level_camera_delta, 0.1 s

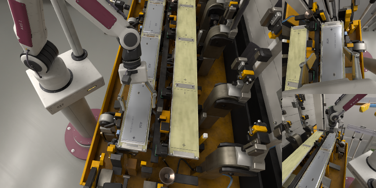R -5 652 343, 12 89 -44, -99 11 -6, 108. Camera 1014, 1 85 52, 100 -1 0

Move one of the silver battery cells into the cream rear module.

R500514506515517509500
